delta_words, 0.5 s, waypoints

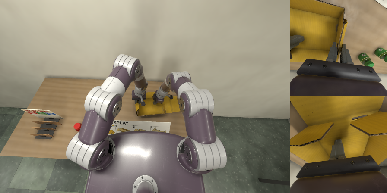R 81 897 467, -26 97 -2, 9 1 -100, 0. L -59 815 434, -16 99 -2, -98 -16 -10, 16. Base. Camera 915, 0 86 51, 100 0 0

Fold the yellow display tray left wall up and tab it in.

R down 11 near 3 tipaway 0 L left 3 down 28 tipaway 1 tipright 8 close 1 B500500500
